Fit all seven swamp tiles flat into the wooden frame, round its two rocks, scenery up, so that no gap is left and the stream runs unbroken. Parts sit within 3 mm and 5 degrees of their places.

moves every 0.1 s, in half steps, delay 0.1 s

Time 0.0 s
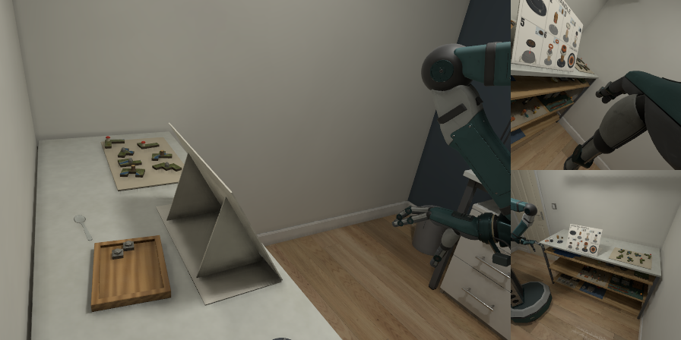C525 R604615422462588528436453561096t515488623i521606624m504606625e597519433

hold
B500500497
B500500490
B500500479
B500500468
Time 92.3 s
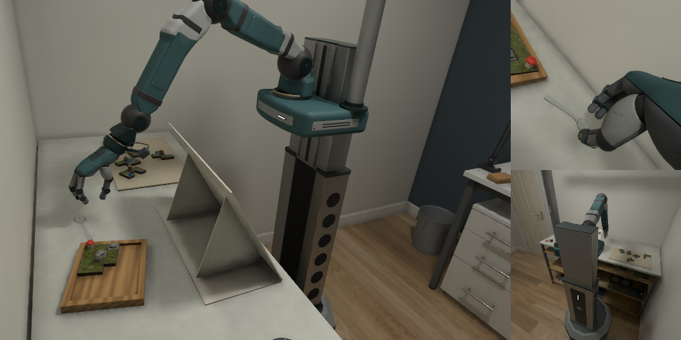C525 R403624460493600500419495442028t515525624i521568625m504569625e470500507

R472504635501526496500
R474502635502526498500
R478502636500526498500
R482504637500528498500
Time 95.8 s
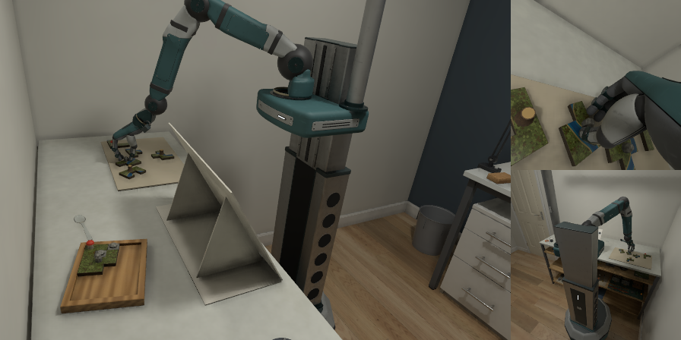C525 R392637552500600500400500506019t515529625i521564626m504563626e456503552

Rt500506500m500494500
Rt500506499m500494499
Rt500504499m500497499
Rt500504499i500498500m500499499
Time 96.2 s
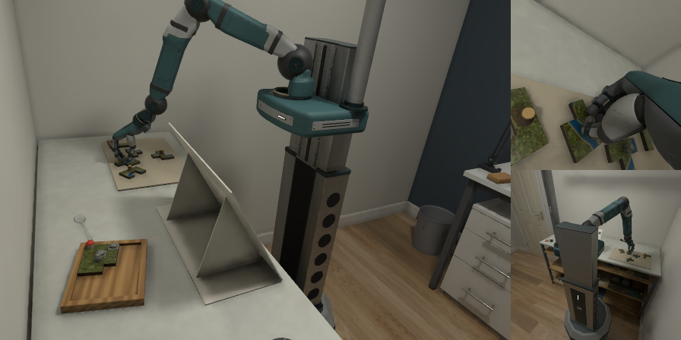C525 R392637552500600500400500506011t515535625i521565625m504556626e456503552

Rt500504499
Ri500497500m500498499
hold
R500492502
R500482502
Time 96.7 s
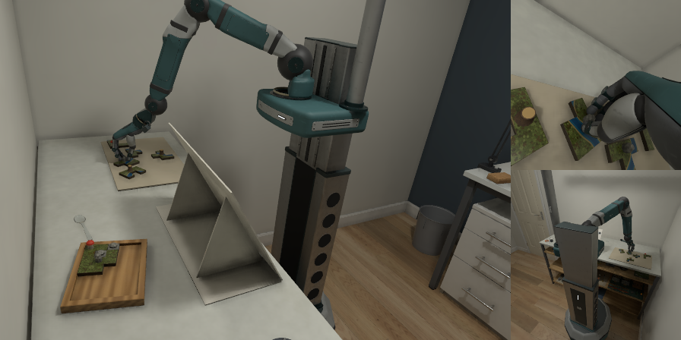C525 R392637552500600500400500506008t516537624i521563625m504556625e456503552

R502470500t500504498i500498499m500497499
R504464497
R502466498
R500476500t500505499
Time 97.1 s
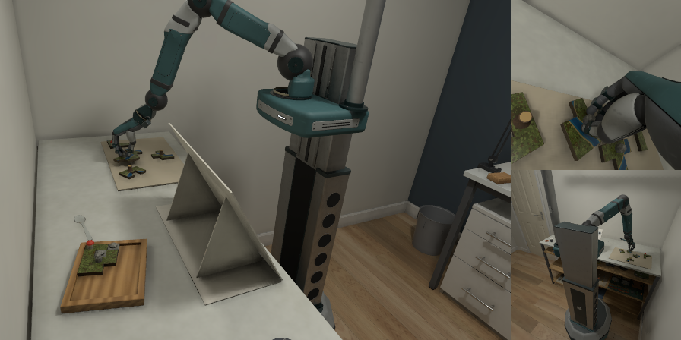C525 R392632552500600500400500506007t516537624i521563625m504555625e458499552

R500488500
R500496500
hold
hold
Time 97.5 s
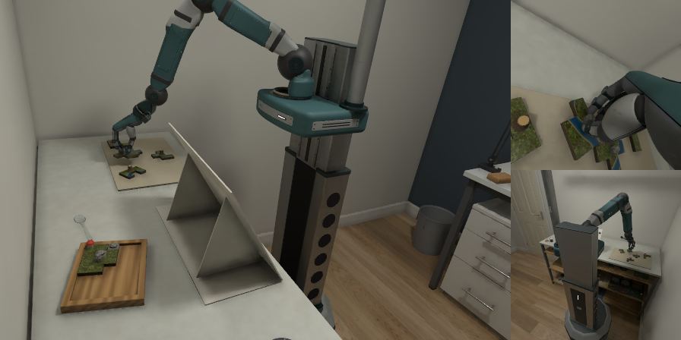C525 R392628552500600500400500506007t516537624i522563625m504555625e460497552

R501492494500498500500
R501484482500496500500
R503478451500490500500
R507480417500486498500
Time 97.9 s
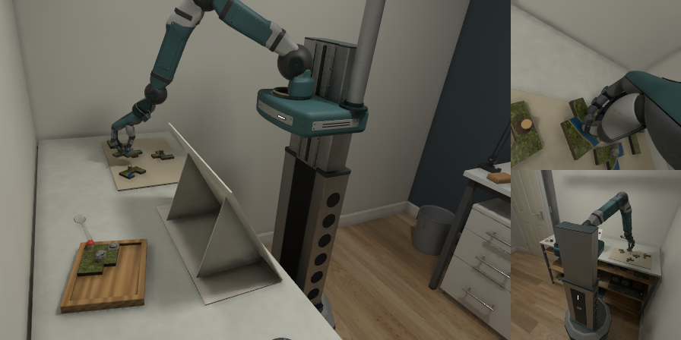C525 R392626550500600500400500504007t516537624i522563625m504555625e461495551

R514484388498480498500
R519486370498476498500
R520488364498474498500
R518488363498474498500t499504499i499497500
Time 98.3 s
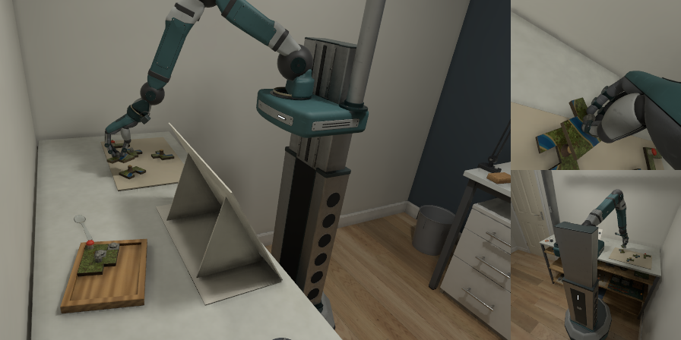C525 R395623527501600499401501489007t516537624i522563625m504555625e463492541

R512488364498474498500t499505498i499497499
R509488362498474498500i499496499
R516490363498476498500t499506498
R525492361498476498500
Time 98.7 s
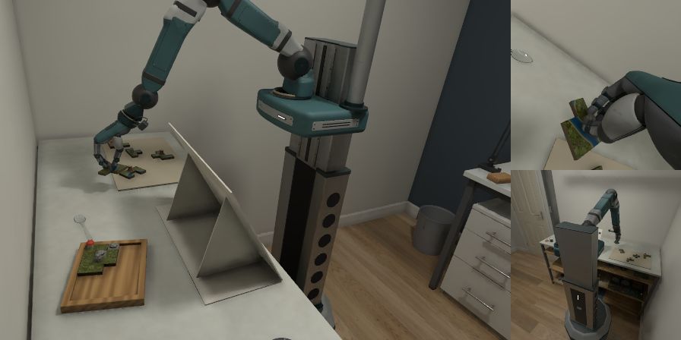C525 R398621500502600499404502471006t516537624i521563625m504555625e466492528

R536494361498476498500
R540496361498476498500
R544502362498476498500
R548508363498476498500
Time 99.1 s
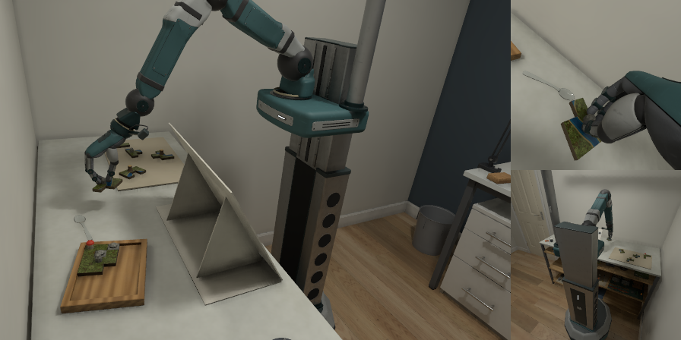C525 R404620473504600499411503455006t516538624i521563625m504555625e470493515

R555512368498476498500
R564514372498476498500
R571516377500478498500
R575518385500478498500
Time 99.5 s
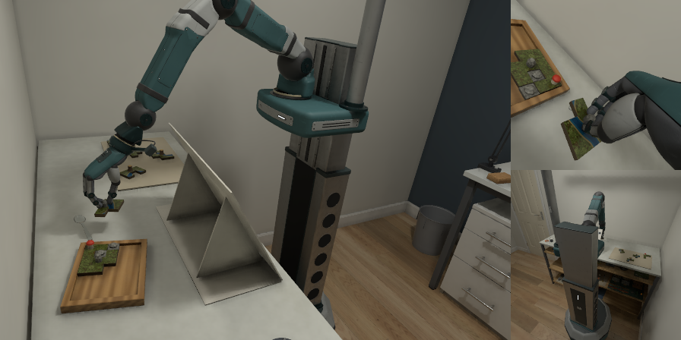C525 R416622446505600499419503441006t516538624i521563625m504555625e475498502

R578522392498480498500
R580524404498480498500
R564528429498486498500
R543528456500492498500
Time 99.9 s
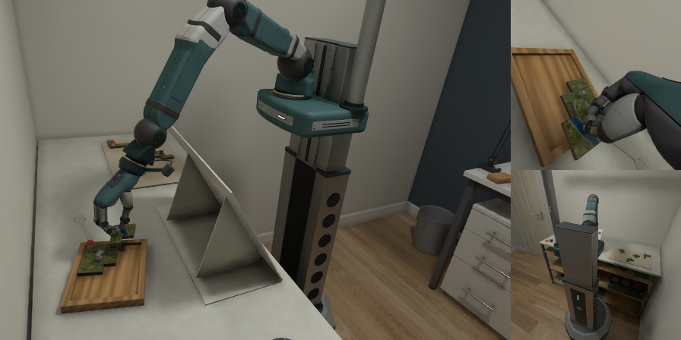C525 R429626428506600500428504431006t516538624i521563625m504555625e481504491

R519526480500496500500t499505499i500497499
R505520493t499503499i500498499
R502510498498500500500
Ri500498500
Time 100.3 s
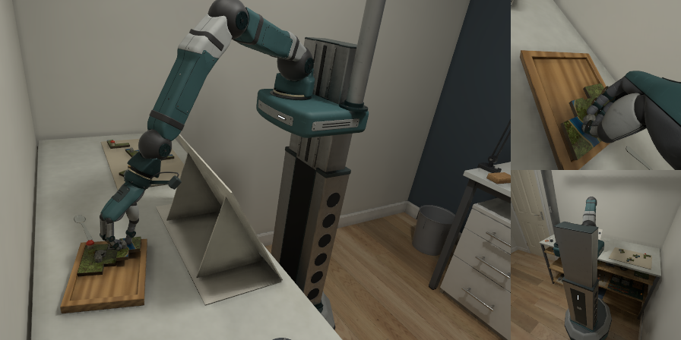C525 R434632422507600500431505428007t515537624i521563625m504555625e483508487

hold
hold
hold
R498502502
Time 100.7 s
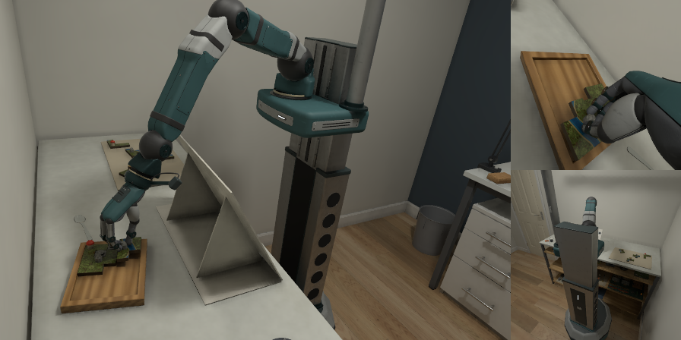C525 R434632422507600499430504428007t515537624i521563625m504555625e483509487

hold
R500506502
R500508500t499505499i500497499
R500510500
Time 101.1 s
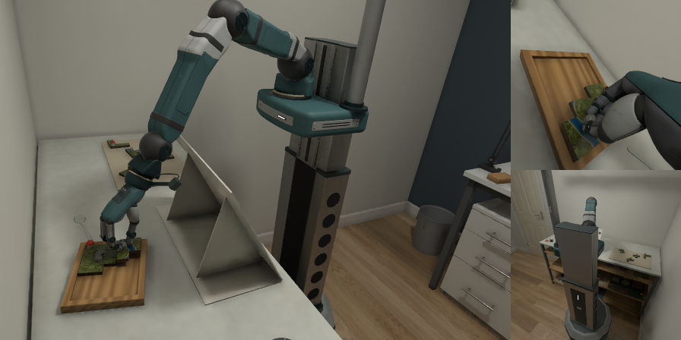C525 R434633422506600499430504428007t515537624i521563625m504555625e483509487

R500508500
R500508502
R498506502
R496506503
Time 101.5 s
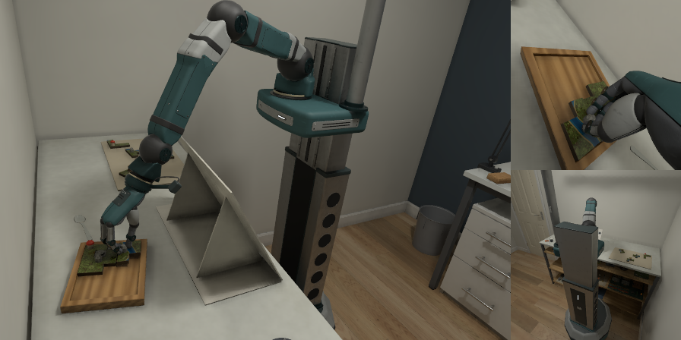C525 R434634422506600499430504428006t515537624i521563625m504555625e482510486

R496504503
R496502503500500500500
R496502503
R496504503
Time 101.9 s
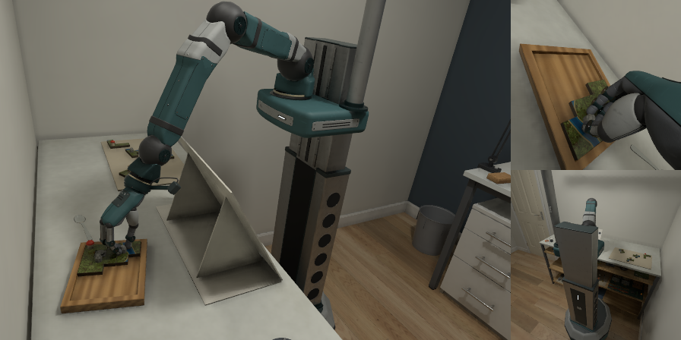C525 R434635423506600500430504428006t515538624i521563625m504555625e482511486

R498506500t500504499
hold
R500506500t499505498
Rt499507498i500497499
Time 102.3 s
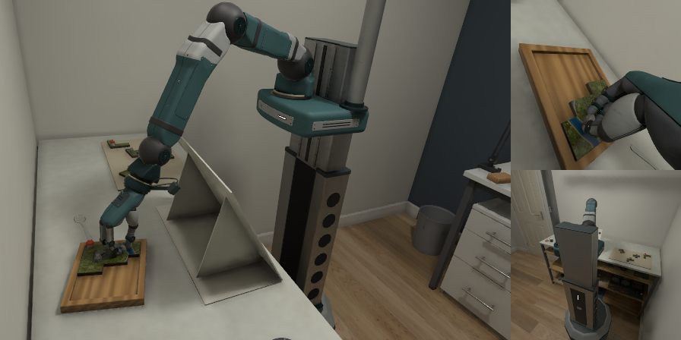C525 R433636423506600500430504428006t516537625i521562625m504554625e482512486

hold
Rm500499500
hold
R500500500t500505499i500498500
R498502500t500502500i500499500
R498504502t500499500i500501500m500501500
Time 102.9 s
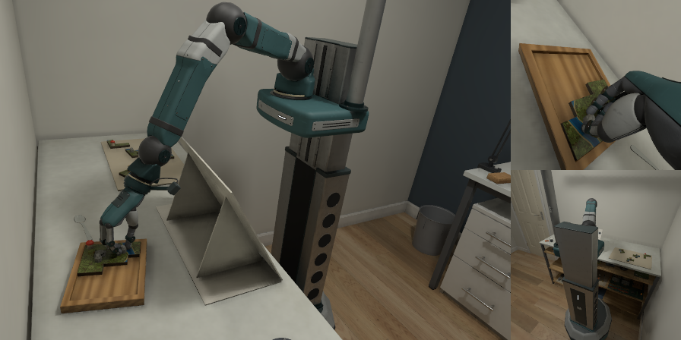C525 R433636423506600499430504428006t516537625i522562625m504554625e482511486

Rt500497500i500503500m500504500
Rt500495500i500506500m500506500
R500494502t499488499i500512500m500513500
R498480502t499487499i499514500m500516500
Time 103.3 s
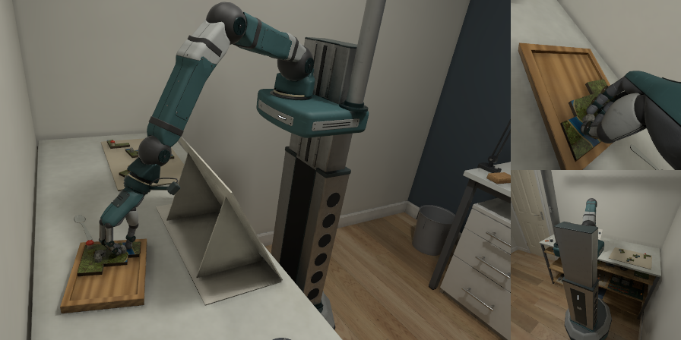C525 R433636423506600500430504428011t516535625i522564625m504556624e482511486

R486466511500504500500t499492499i499509500m500511500
R468460526500508500500t500498500i499498500m500504500
R442464547500512500500i500492501m500499501
R420470565500516500500
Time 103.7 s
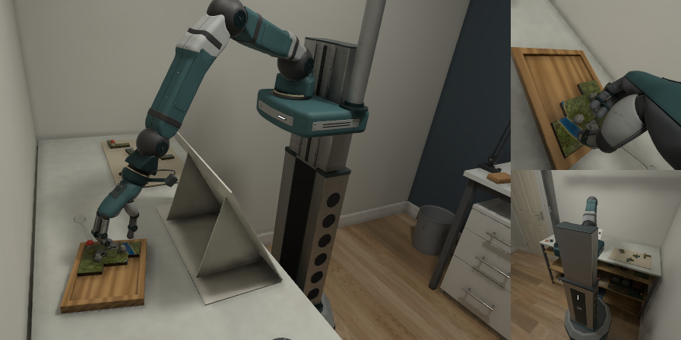C525 R430630425506600499428504430034t515524624i521576625m504570625e481507489

R414480587500520502500t500501500
R421488604500522502500m500499500
R430492618500522502500
R438492627500522502500
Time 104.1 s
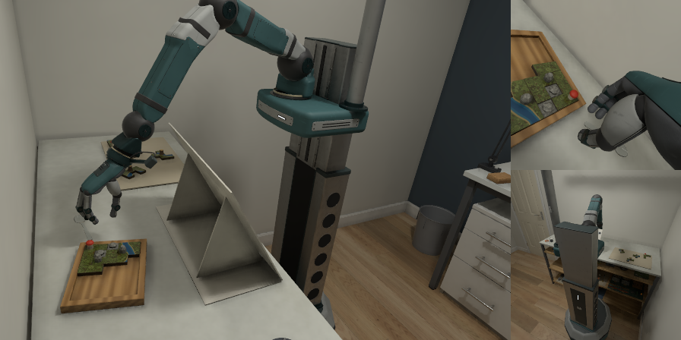C525 R415626441505600498420503440029t515525624i521568626m504569625e475503498

R449494633502522502500
R462496637502522502500
R476498638502522502500
R489498640502522502500
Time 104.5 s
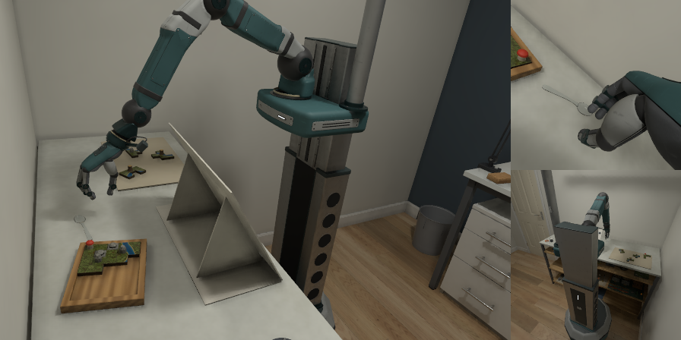C525 R405624467504600498411503454029t515525624i521568626m504569625e469498510

R498498643502522502500
R502498644502524502500
R508500643502524502500
R511500640502524502500
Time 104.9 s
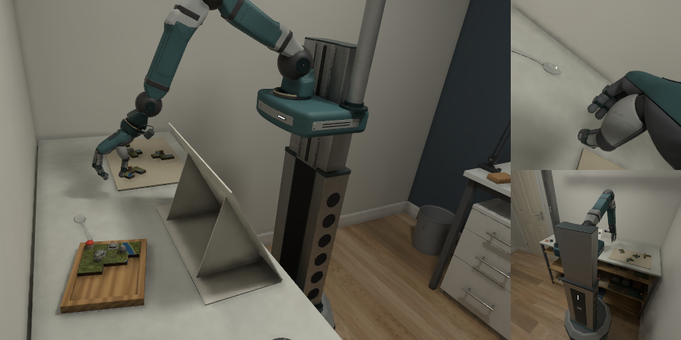C525 R404624492503600498406502466029t515525624i521568626m504569625e467493523

R515502638502524500500
R517504637502526500500
R519508637502526500500
R522510634502528502500
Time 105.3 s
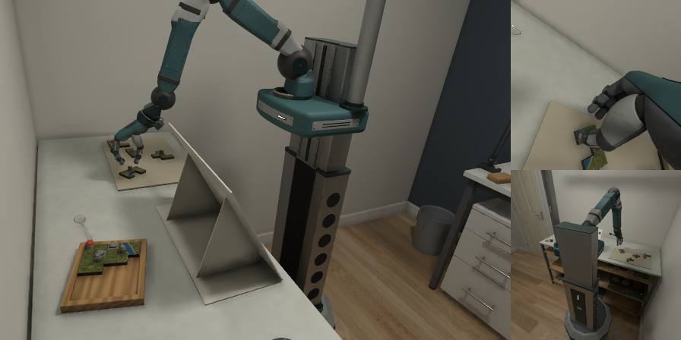C525 R407624522502600499401501486029t515525624i521568626m504569625e465489536

R525510636502528502500
R527508637502530500500
R529508637502530500500
R532512630502530502500
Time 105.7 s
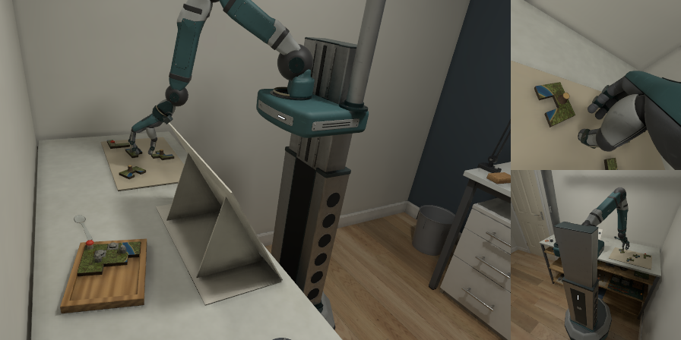C525 R412626549501600499400501506028t515525624i521568626m504569625e465489551

R531520612502526502500
R526522589502520500500
R519522558502512500500
R512516530502506500500
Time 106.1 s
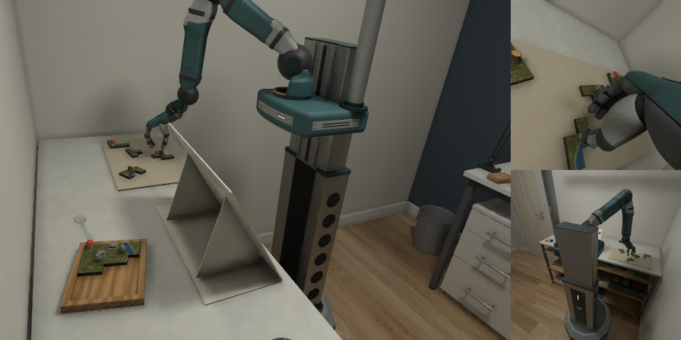C525 R418629571500600499403500523028t515525624i521568626m504569625e465491564

R504508513
hold
hold
hold
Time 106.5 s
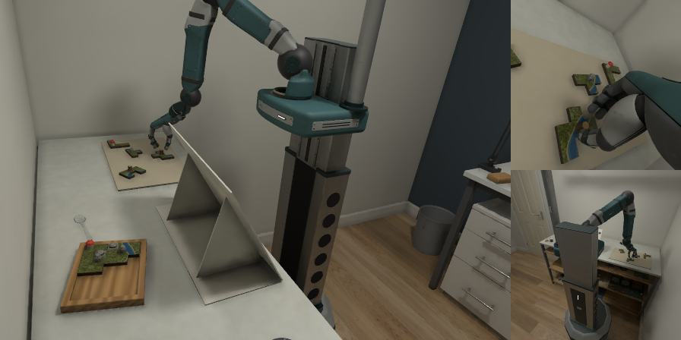C525 R419631575500600500403500526028t515525624i521568626m504569625e465492566

R500506500
R500512498
R500518500
R502522500
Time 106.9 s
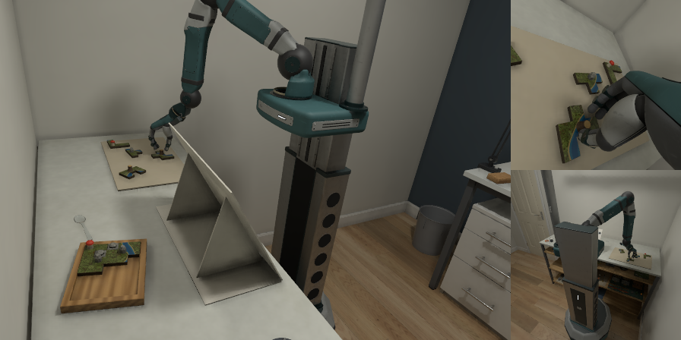C525 R419633575500600500403500526028t515525624i521568626m504569625e464494567

R502522500
R502516500
R500508500
hold
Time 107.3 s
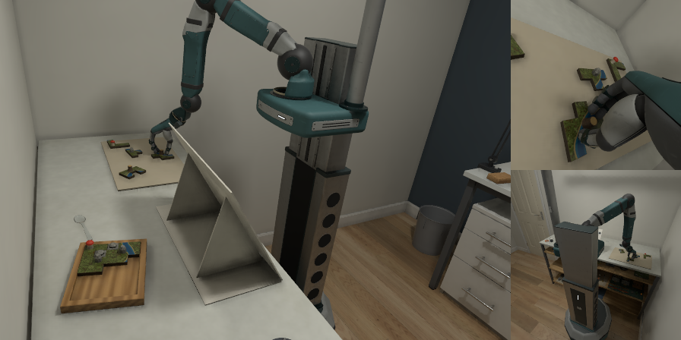C525 R419637575500600500403500526028t515525624i521568626m504569625e462497567

hold
Rt500504500i500494500m500495500
R500500500
Ri500493500m500495500
R502502500t500504500i500493499m500495499
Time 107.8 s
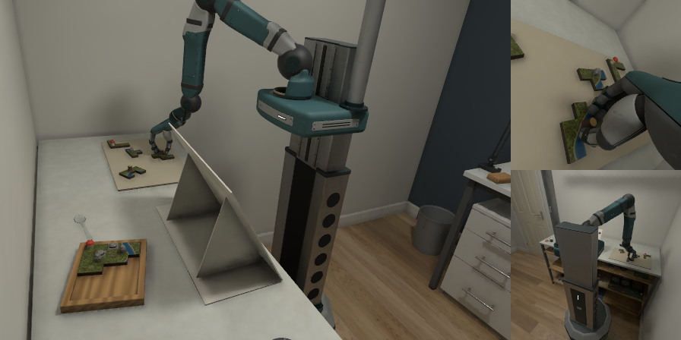C525 R419637575500600500403500526025t515527624i521566626m504566625e462497567

Ri500493500m500495500
Rt500504500i500494499m500495500
Rt500499500i500494500m500496500
Ri500494500m500495500
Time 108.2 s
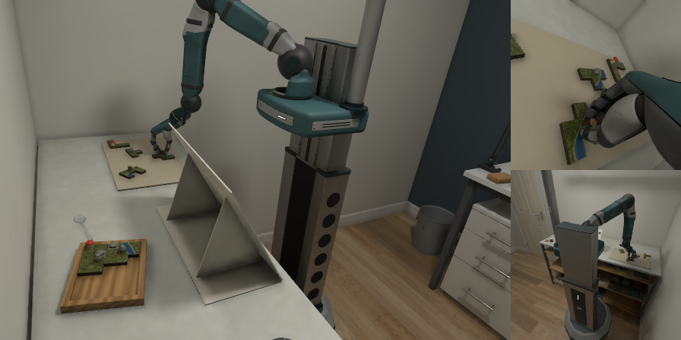C525 R419637575500600500403500526014t515530624i521558626m504560625e462497567

Ri500498500m500495500
Ri500501499m500495500
Rt500501500i500499499m500499500
R500500500t500506499i500494499m500500499
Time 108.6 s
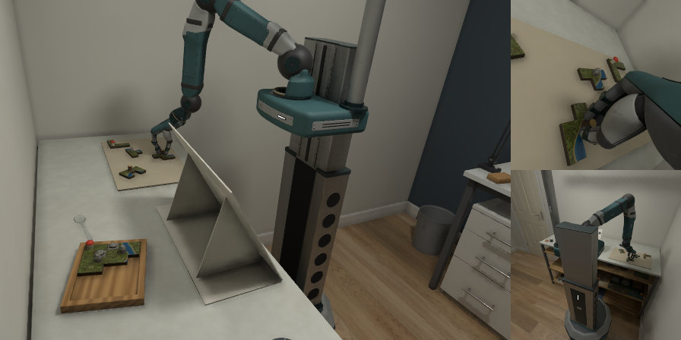C525 R419637575500600500403500526010t515529624i521553626m504554625e462497567

R498494500t500507499
R498484500
R500470500t501504499m500499500
R500460500
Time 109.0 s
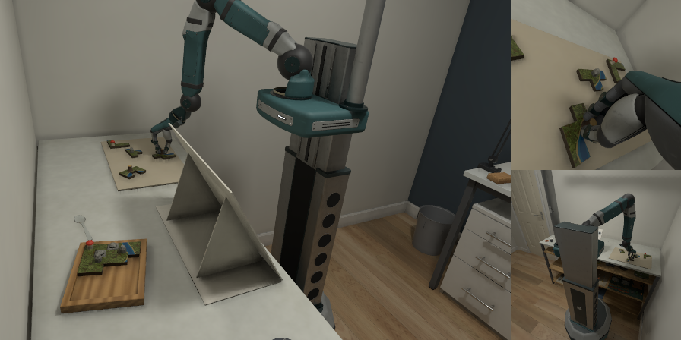C525 R419636575500600500403500526007t514531624i522552626m504554625e463496567

R502464500
R500474500t502505499i499495498
hold
R500496500
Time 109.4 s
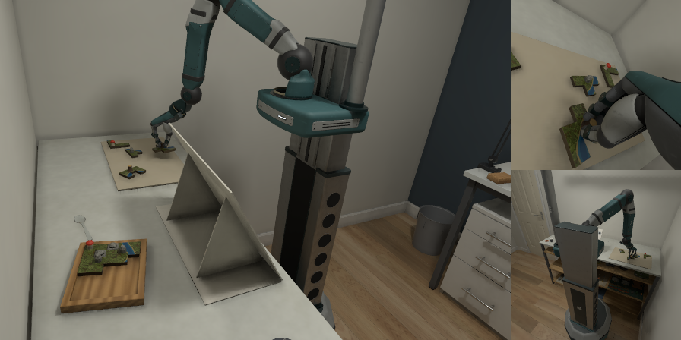C525 R419629575500600500403500526007t515530624i522552626m504553625e466490566

hold
hold
R499492494500498500500
R496486480500496500500
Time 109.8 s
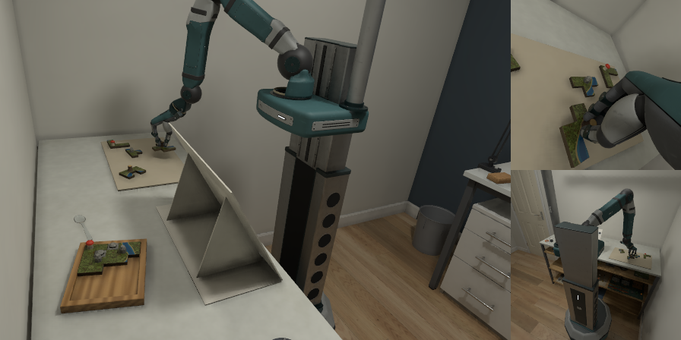C525 R419628575500600500403500526007t515530624i521552626m504553625e467490566

R491484451500488500500
R487486417500480500500
R481490387500474500500
R476494370498470500500
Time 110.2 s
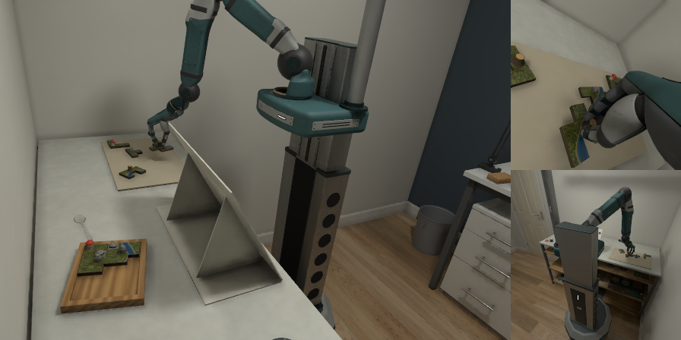C525 R418625566500600500402500518007t515530624i521552626m504553625e467487560

R473498363498470500500t502506499i499495498
R470500359498468500500t502507499i499494498
R472500357498470502500
R474500356498470502500
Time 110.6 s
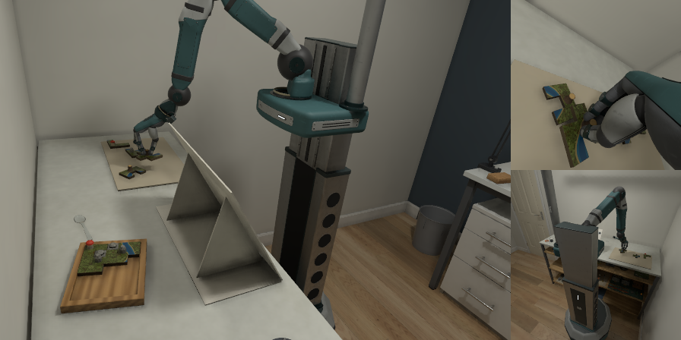C525 R413625540500600500400500497007t515531624i521552626m504553625e466488546

R474500356498472500500
R473502354498472500500
R477500354498474500500
R482500355498474500500
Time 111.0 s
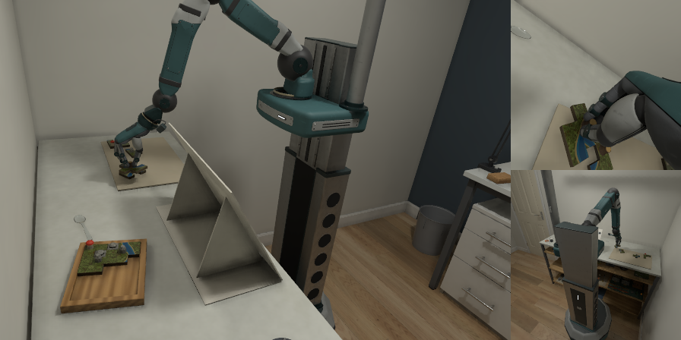C525 R407625512500600499403499477007t515531625i521552626m504553625e466491531

R484498357496476501500
R486500358496478501500
R490502357496478501500
R496504356498478500500
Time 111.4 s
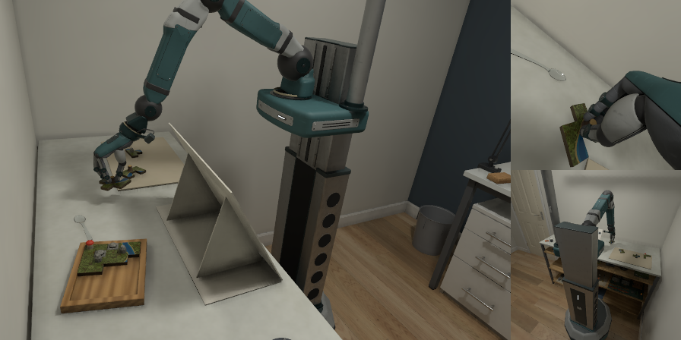C525 R403625487500600498407499462007t515531625i521552626m504553625e467496517

R505502359498478500500
R511500362498478502500
R524498363496478503500
R538498365496480501500
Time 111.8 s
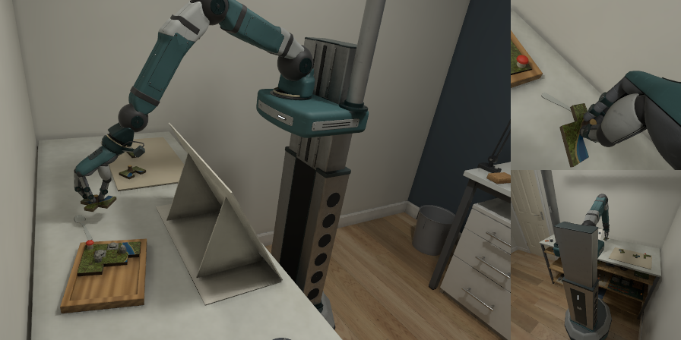C525 R403625456500600497415498447007t515531625i521552626m504553625e470503505

R552498371498480500500
R561500379498478500500
R578500390498478500500
R592498400498480500500
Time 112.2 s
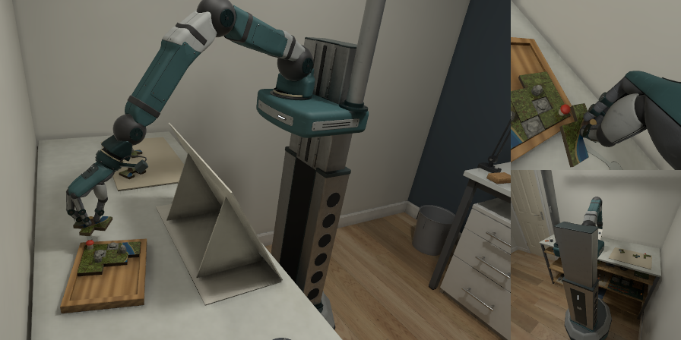C525 R412625430500600496424498435007t515531625i521552626m504553625e475509494

R600498411498480500500
R598502423498482500500
R575516446498486498500
R549528467498492498500
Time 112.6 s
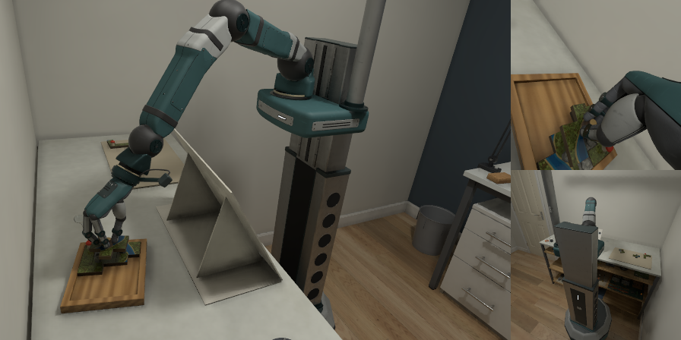C525 R431625411500600495434497425007t515531625i521552626m504553625e484509485

R522530486
R508522497500498500500
R502514500
R502504500
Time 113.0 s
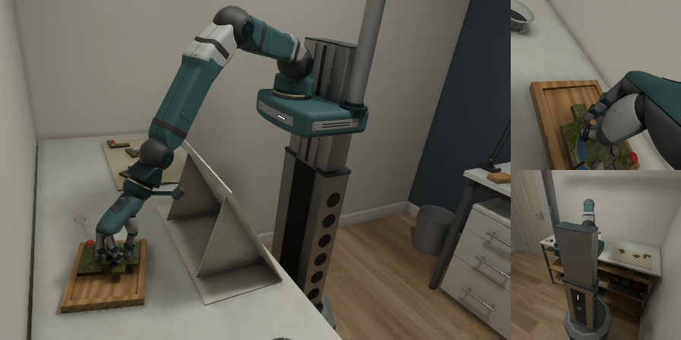C525 R437630407501600495437497423007t515531625i521552626m504553625e486513482

hold
hold
hold
R501504504500496502500
R501508506503492506500
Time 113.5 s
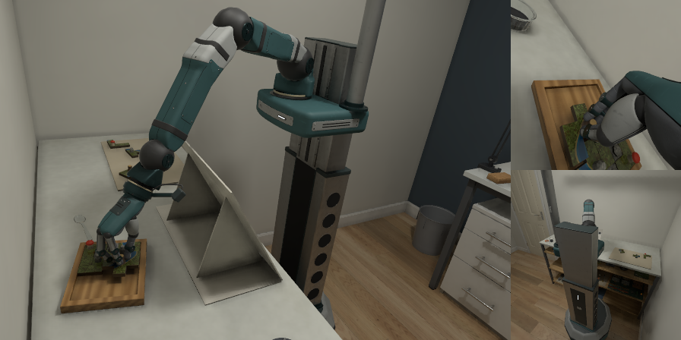C525 R437631407501600495437497422007t515531625i521552626m504553625e486514482

R501510504
R500510502
R498510500
R498508500
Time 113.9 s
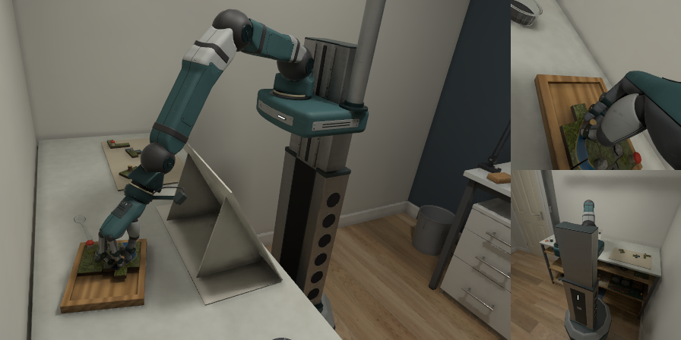C525 R437634408499600497440496420006t515531625i521552626m504553625e486515481

R498506502
R496504503
R496504503
R496502503t500506498m500498499
